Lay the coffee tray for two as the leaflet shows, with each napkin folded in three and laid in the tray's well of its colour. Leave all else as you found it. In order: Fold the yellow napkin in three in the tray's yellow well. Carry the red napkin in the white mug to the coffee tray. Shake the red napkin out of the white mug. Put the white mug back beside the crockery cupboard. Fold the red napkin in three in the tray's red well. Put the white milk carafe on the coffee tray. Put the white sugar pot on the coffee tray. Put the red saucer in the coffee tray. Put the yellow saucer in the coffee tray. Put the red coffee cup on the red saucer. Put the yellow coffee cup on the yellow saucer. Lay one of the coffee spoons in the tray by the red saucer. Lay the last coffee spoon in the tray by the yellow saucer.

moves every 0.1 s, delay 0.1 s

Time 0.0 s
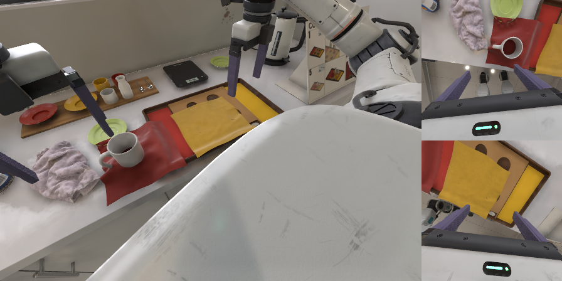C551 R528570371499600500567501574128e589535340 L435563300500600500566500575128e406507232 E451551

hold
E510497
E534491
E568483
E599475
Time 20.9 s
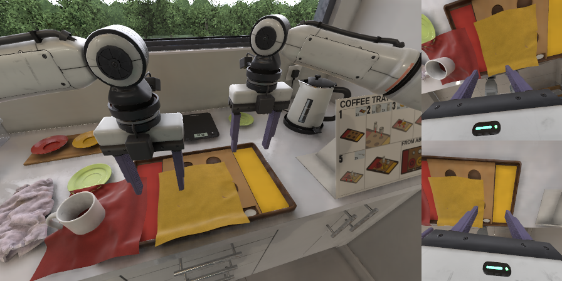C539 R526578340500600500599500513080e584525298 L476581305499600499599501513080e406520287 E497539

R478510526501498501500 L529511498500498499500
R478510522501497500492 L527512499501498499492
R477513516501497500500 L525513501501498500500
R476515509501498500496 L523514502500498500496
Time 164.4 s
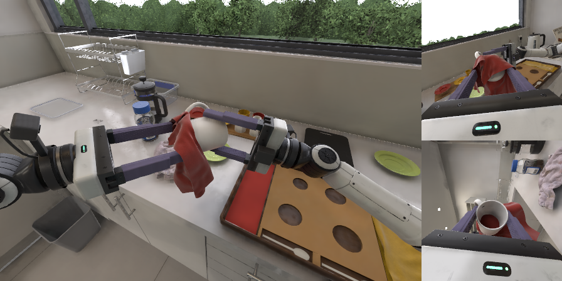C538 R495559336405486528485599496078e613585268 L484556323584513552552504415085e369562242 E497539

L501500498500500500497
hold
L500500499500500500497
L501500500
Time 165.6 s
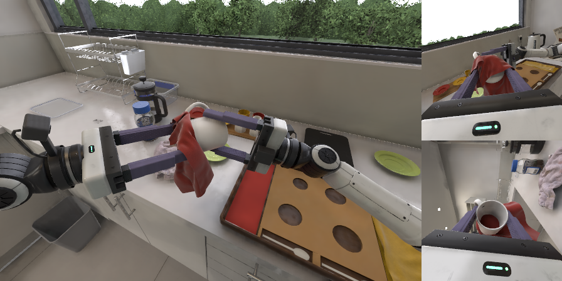C538 R495559336405486528485599496078e613585268 L487557324584513552552504415084e371565245 E497539

L502500502500500500497
L503500502
L503500502
hold
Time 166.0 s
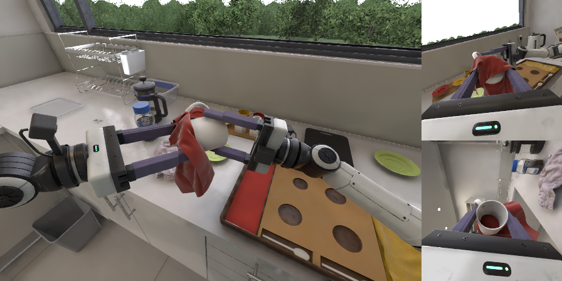C538 R495559336405486528485599496078e613585268 L488557325584513552552504415081e372566246 E497539

hold
hold
hold
hold
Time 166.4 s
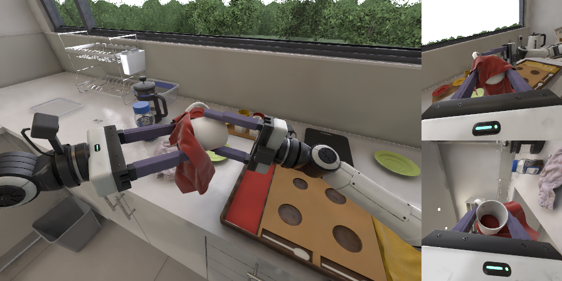C538 R495559336405486528485599496078e613585268 L488557325584513552552504415081e372566246 E497539

hold
hold
hold
L500500500500500500497
hold
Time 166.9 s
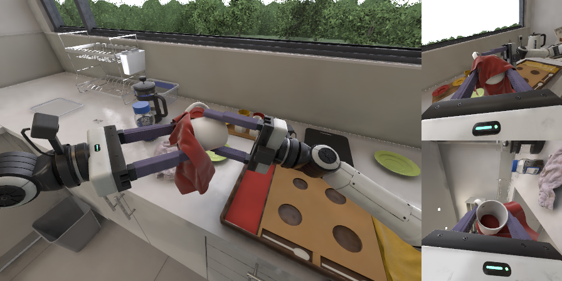C538 R495559336405486528485599496078e613585268 L488557325584513552552504415081e372566246 E497539

hold
L500500500500500500497
hold
hold
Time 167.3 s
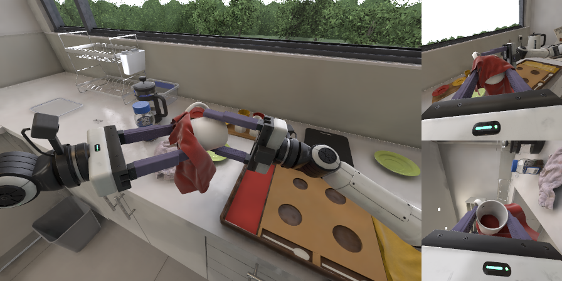C538 R495559336405486528485599496078e613585268 L488557325584513552552504415078e372566246 E497539

hold
hold
hold
hold
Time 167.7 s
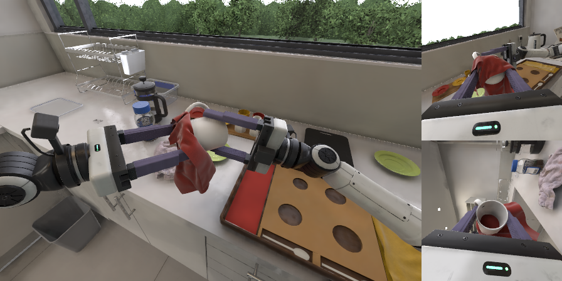C538 R495559336405486528485599496078e613585268 L488557325584513552552504415078e372566246 E497539

hold
hold
L502500501
L503500502
L504501502
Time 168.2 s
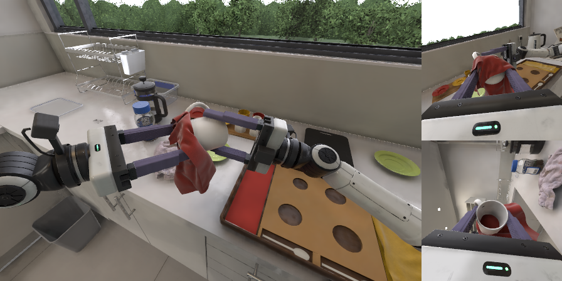C538 R495559337405486528485599496078e613585268 L488557325584513552552504415078e372567247 E497539

L505501502
L506501502
L506501503
L507501503
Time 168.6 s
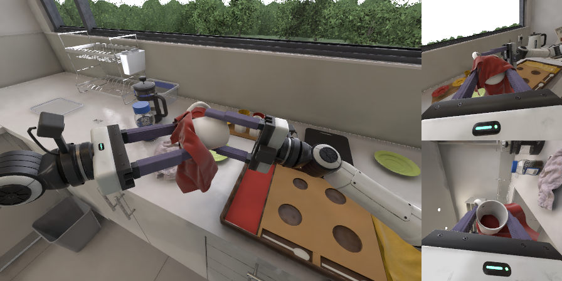C538 R496559337405486528485599496078e613585268 L490557326584513553552504415078e373568249 E497539

L507501503
L506501502
L506501502
L506501502
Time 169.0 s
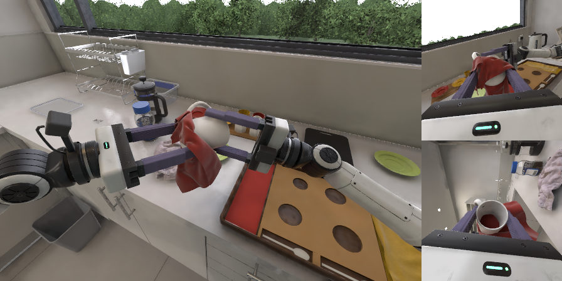C538 R496559337405486528485599496078e613585268 L491557327584513553553504415078e374570250 E497539

hold
hold
L504501500
hold
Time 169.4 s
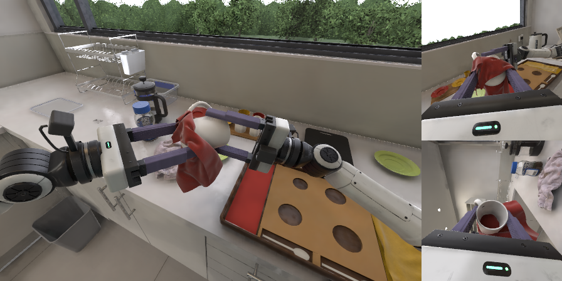C538 R496559337405486528485599496078e613585268 L491557327584513553553504415078e375570251 E497539

hold
hold
hold
hold
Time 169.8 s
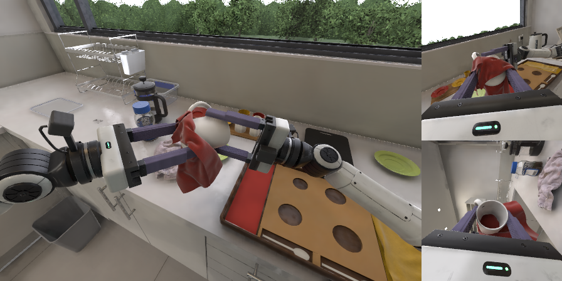C538 R496559337405486528485599496078e613585268 L491557327584513553553504415078e375570250 E497539

hold
L506501501
L508501503
L509502504
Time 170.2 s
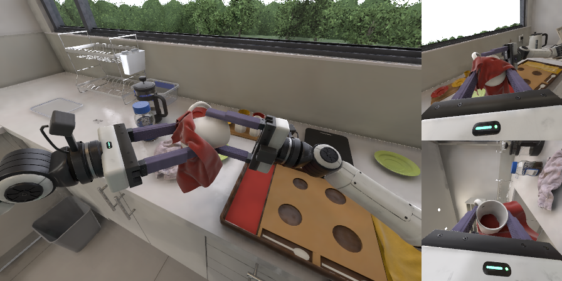C538 R496559337405486529485599496078e613585268 L492557328584513553553504415078e375571251 E497539

L509502504
L510502503
L510502503
L511502504
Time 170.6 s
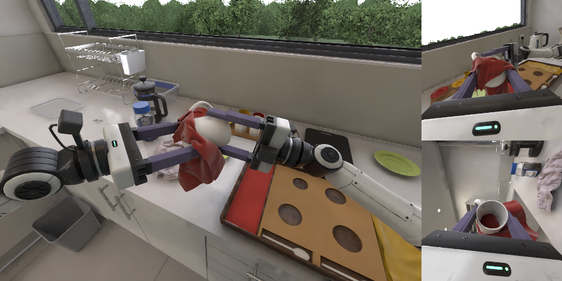C538 R497559338405487529485599496078e614585268 L494558329584513553553505415079e377572253 E497539

L511502504
L511502504499501499508
L511502504
L512502504
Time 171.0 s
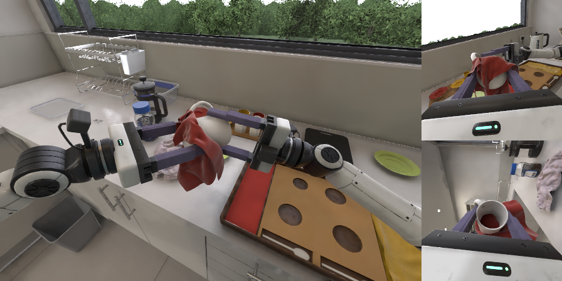C538 R497559338405487530485599496078e614585268 L495558330584513553553504415079e379574255 E497539

L512502504500501500500
L510502503
hold
hold
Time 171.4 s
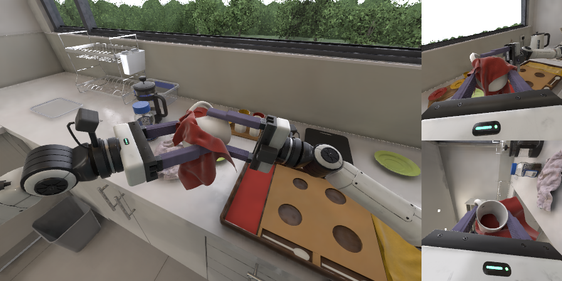C538 R497559338405487529485599496078e613585268 L497558331584513553553504415079e380575257 E497539

hold
hold
hold
hold
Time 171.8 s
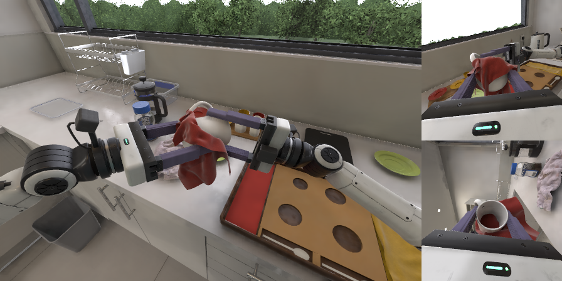C538 R497559338405487529485599496078e614585268 L497558331584513553553504415079e380575257 E497539

hold
hold
hold
L508501501
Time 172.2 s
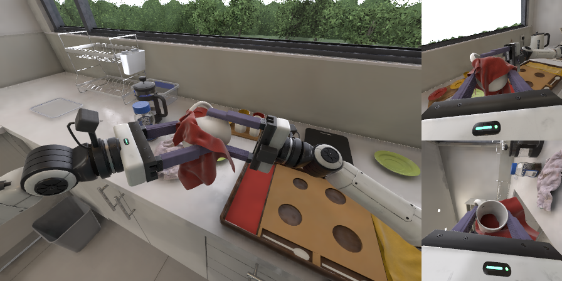C538 R497559338405487529485599496078e614585268 L497558331584513553553504415079e380575257 E497539

L509501503
L511502504
L511502504
L511502503
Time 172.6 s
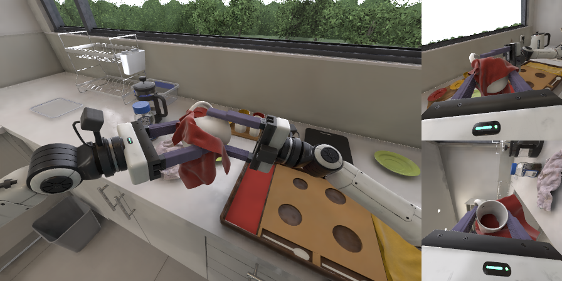C538 R497559338405487529485599496078e614585268 L499558332584513553553504415080e382577259 E497539

L511502503
L512502503
L512502503
L512502504499501500508
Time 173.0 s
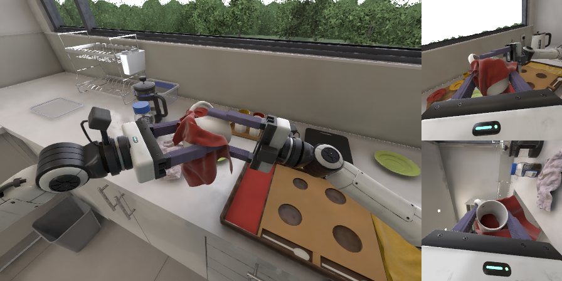C538 R497559338405487529485599496078e614585268 L501559333584513553553505415080e384578260 E497539

L512502504
L511502502
hold
hold
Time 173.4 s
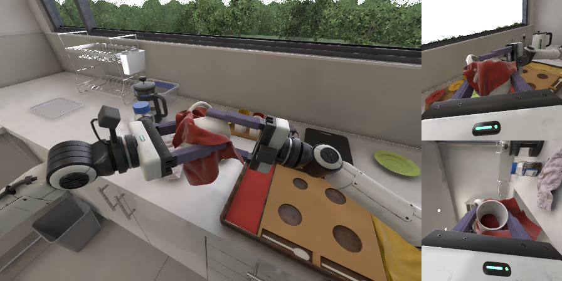C538 R496559337405487529485599496078e613585268 L503559335583514553553504416080e386579262 E497539

hold
hold
hold
hold
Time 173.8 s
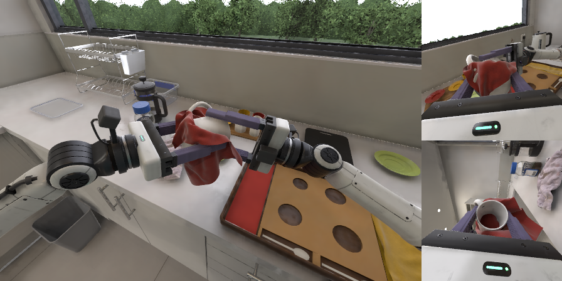C538 R496559337405487529485599496078e613585268 L503559335583514553553504416080e386579262 E497539

hold
hold
hold
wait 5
L505501500500501499514
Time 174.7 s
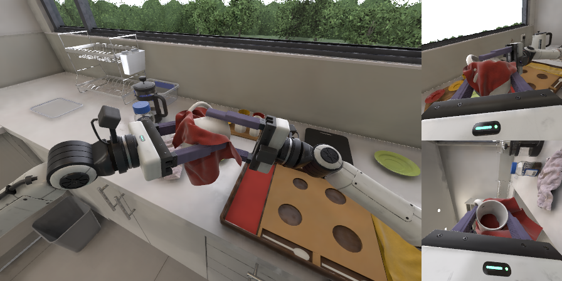C538 R496559337405487529485599496078e613585268 L503559335583514553553504416080e386579262 E497539

L505501500500501499508
hold
L506501500499501500500
hold
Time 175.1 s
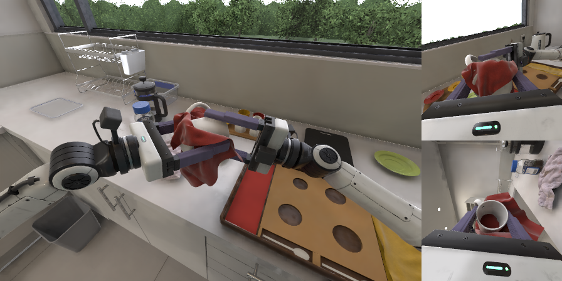C538 R495559336405486528485599496078e613585268 L504559335584513553553504415089e387580263 E497539

L500500500500500500497
L499500500500500500490
L500500499
L501500498500501500507
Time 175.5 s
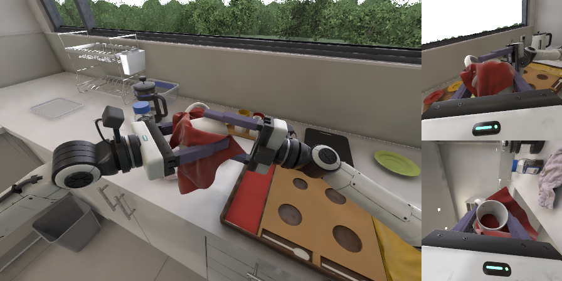C538 R495559336405486528485599496078e613585268 L504559335584513553553504415081e387580263 E497539

hold
hold
hold
hold
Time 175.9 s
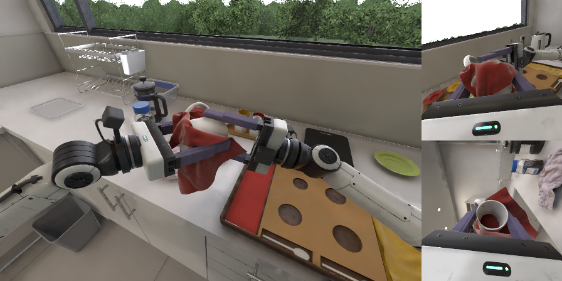C538 R495559336405486528485599496078e613585268 L504559335584513553553504415088e387580263 E497539

hold
hold
hold
hold
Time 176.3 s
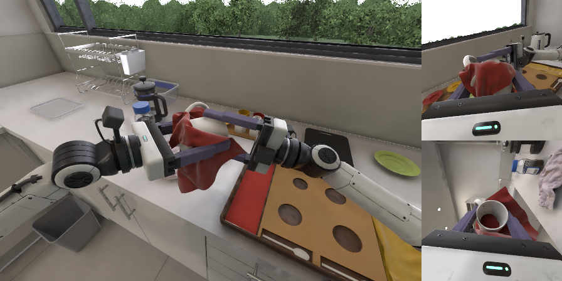C538 R495559336405486528485599496078e613585268 L504559335584513552552504415088e387579263 E497539

hold
hold
hold
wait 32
L492499495
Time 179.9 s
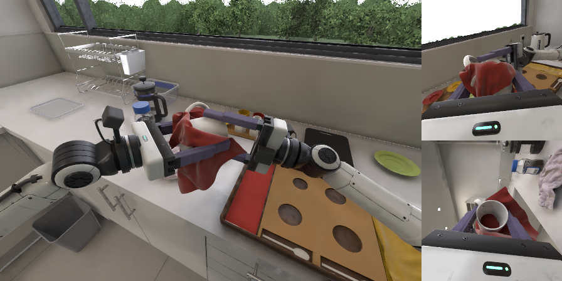C538 R495559336405486528485599496078e613585268 L504559335584513552552504415088e387579263 E497539

L485498491
L482497489
L483496489
L484497489
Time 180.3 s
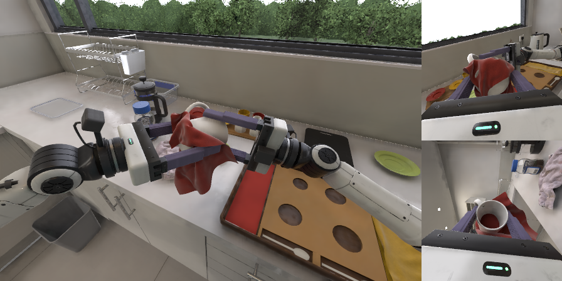C538 R495559336405486528485599496078e613585268 L497558330584513553553504415088e380575256 E497539

L483497490
L483497490
L484497490
L491498493
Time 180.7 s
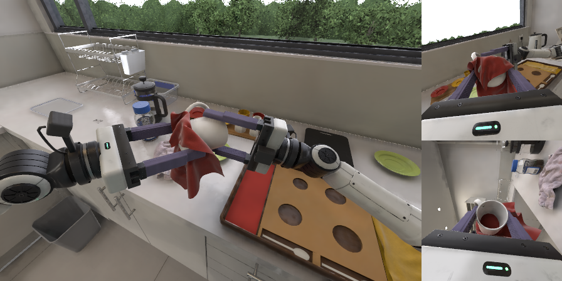C538 R495559336405486528485599496078e613585268 L489557326584513553553504415088e373568248 E497539

hold
L500500500
hold
hold
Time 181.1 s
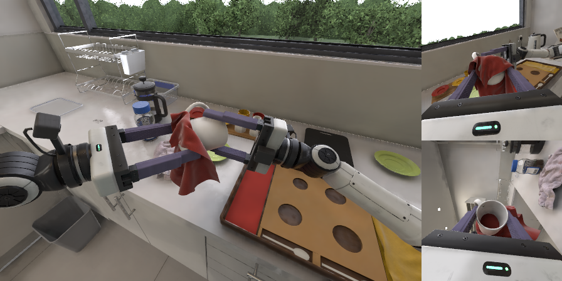C538 R495559336405486528485599496078e613585268 L489557325584513552552504415088e372567247 E497539

hold
hold
hold
hold
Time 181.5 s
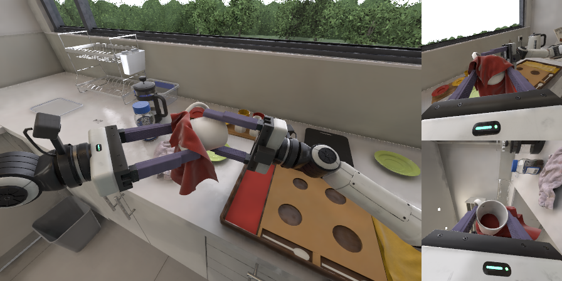C538 R495559336405486528485599496078e613585268 L489557325584513552552504415088e372567247 E497539

hold
L499500499
L497500498
L495499497
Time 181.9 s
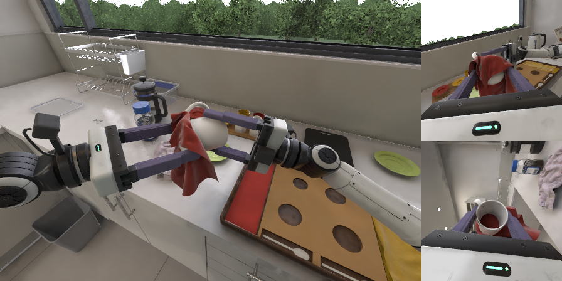C538 R495559336405486528485599496078e613585268 L488557325584513552552504415088e372566246 E497539

L493499496
L491499496
L491499497499499500490
L493500502499499500492
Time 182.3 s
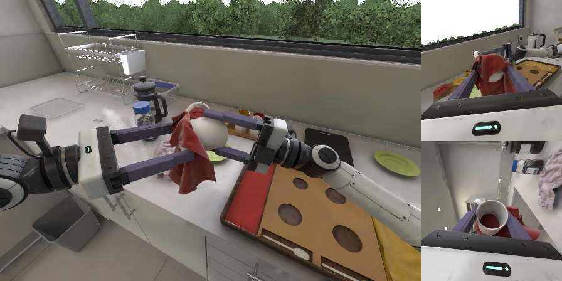C538 R495559336405486528485599496078e613585268 L484557323584514553553503415088e369563242 E497539

L494502506500500500488
L494502508
L495502507500500500494
L497502505
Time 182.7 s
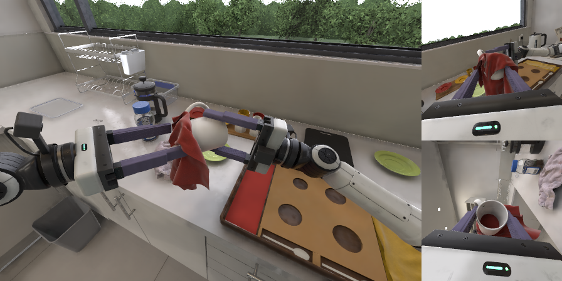C538 R495559336405486528485599496078e613585268 L482557326584514553553503415072e369563242 E497539

L498501503
L499500502
hold
hold
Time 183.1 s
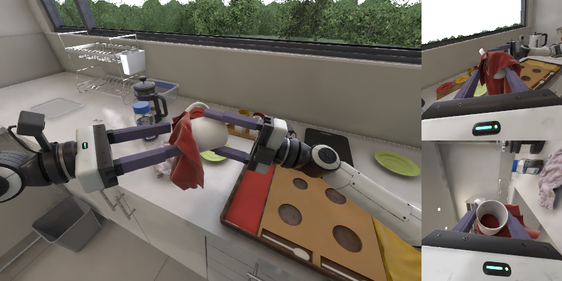C538 R495559336405486528485599496078e613585268 L482558327584514553553503415072e369563242 E497539

hold
L499500500500500500460
L499500500500500500460
L500500500500500500460
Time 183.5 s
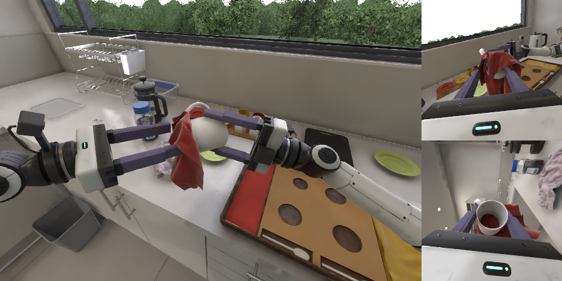C538 R495559336405486528485599496078e613585268 L481558327584514553553503415072e369563242 E497539

hold
L500500500500500500460
L500500500500500500467
hold
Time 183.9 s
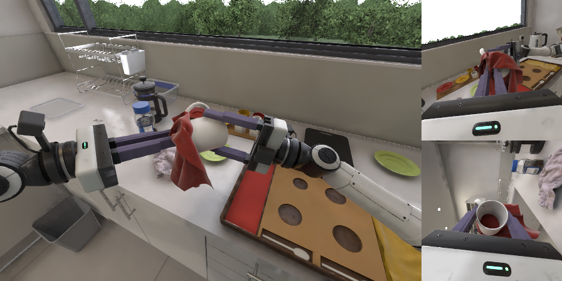C538 R495559336405486528485599496078e613585268 L481558327584514553553503415002e369563242 E497539

hold
hold
hold
hold
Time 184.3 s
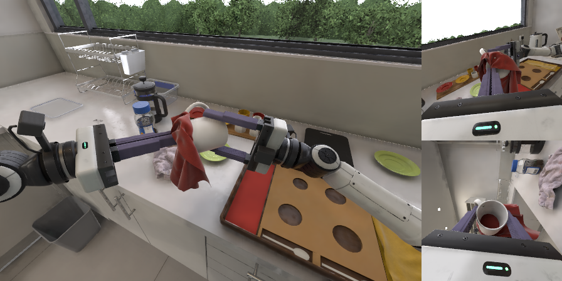C538 R495559336405486528485599496078e613585268 L481558327584514553553503415002e369563242 E497539

hold
hold
hold
hold
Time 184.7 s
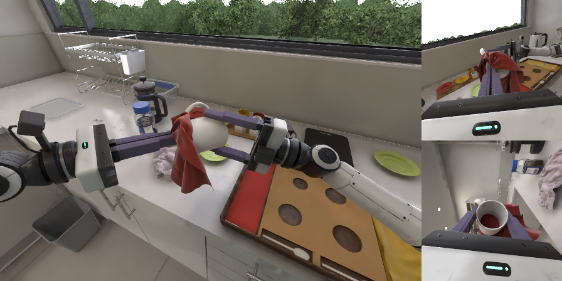C538 R495559336405486528485599496078e613585268 L481558327584514553553503415002e369563242 E497539

hold
hold
hold
hold
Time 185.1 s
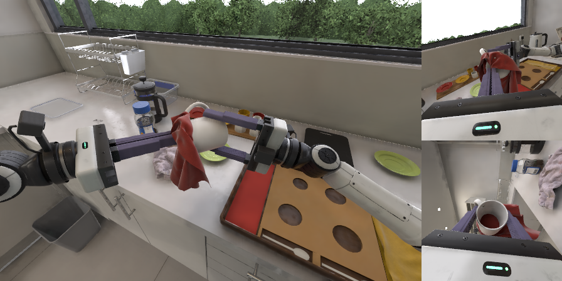C538 R495559336405486528485599496078e613585268 L481558327584514553553503415002e369563242 E497539

hold
hold
hold
hold
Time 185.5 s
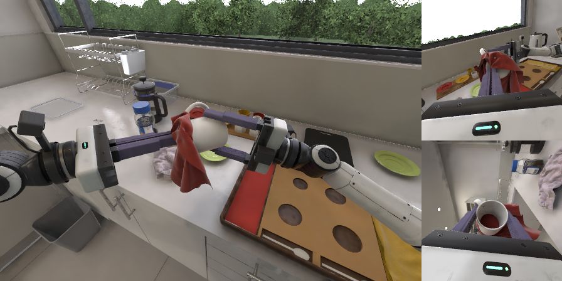C538 R495559336405486528485599496078e613585268 L481558327584514553553503415002e369563242 E497539

hold
hold
hold
hold
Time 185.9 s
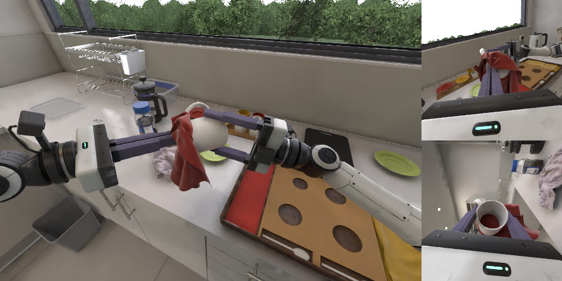C538 R495559336405486528485599496078e613585268 L481558327584514553553503415002e369563242 E497539

hold
hold
hold
hold
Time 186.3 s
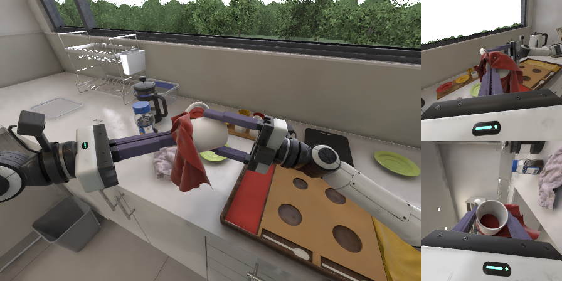C538 R495559336405486528485599496078e613585268 L481558327584514553553503415002e369563242 E497539

hold
hold
hold
hold
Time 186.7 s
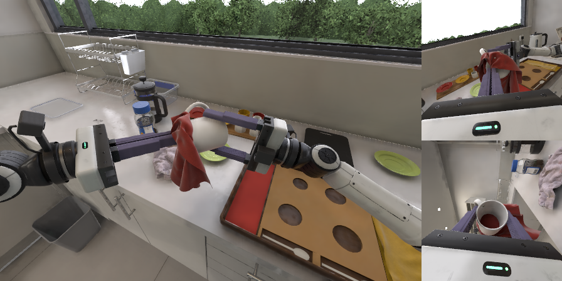C538 R495559336405486528485599496078e613585268 L481558327584514553553503415002e369563242 E497539

hold
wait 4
L500498499
L500495497
L500491496
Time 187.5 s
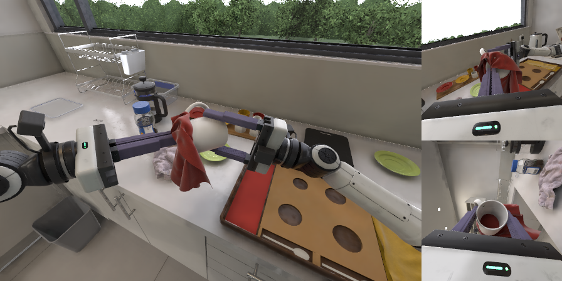C538 R495559336405486528485599496078e613585268 L481557327584514553553503415002e369562242 E497539

L500489495501501500500
L501487494
L501486494
L502485496
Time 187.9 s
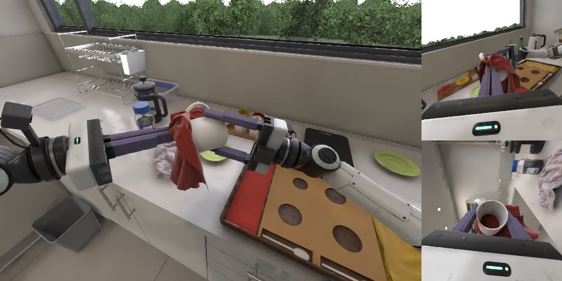C538 R495559336405486528485599496078e613585268 L482552325584513552552504415002e368560242 E497539

L503485497
L504485497
L505485497
L507486498
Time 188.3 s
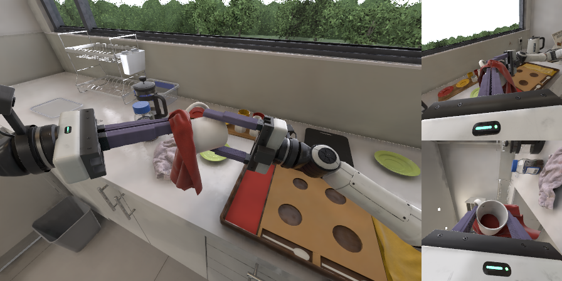C538 R495559336405486528485599496078e613585268 L483546323584513552552504415002e369559244 E497539

L508486500
L509488502
L510490504e506500516
L511492505
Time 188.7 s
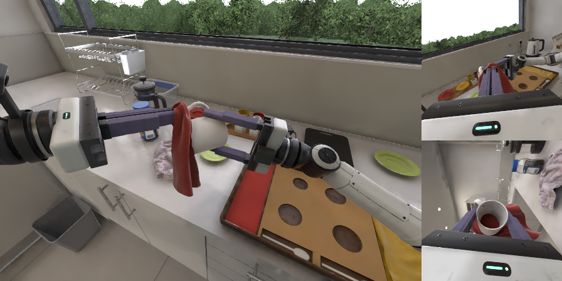C538 R495559336405486527484599496078e613585268 L486540324584514552552504415002e371559251 E497539

L512494505
L513496506
L513498507
L513499507
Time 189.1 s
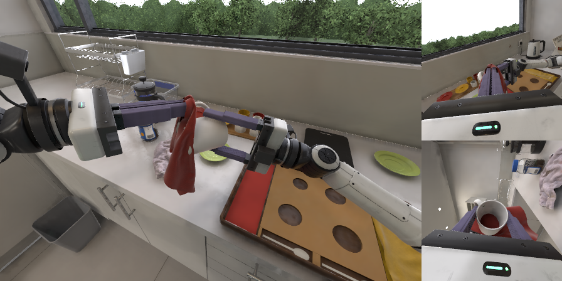C538 R495559336405486528484599496078e613585268 L492538327584514552552504415002e375562259 E497539

L513499507
L513500507
L513500507
L510498506
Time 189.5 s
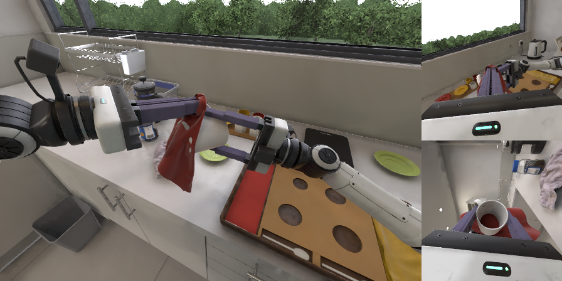C538 R495558337405485528483598496078e612586268 L497539330584514552552504415002e380564265 E497539

L507498504
hold
hold
L503497500
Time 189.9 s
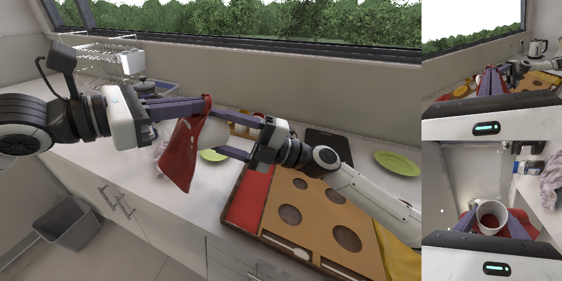C538 R496558337406484529482598495078e612586268 L499539331584515553553504415002e381564267 E497539

hold
hold
hold
hold
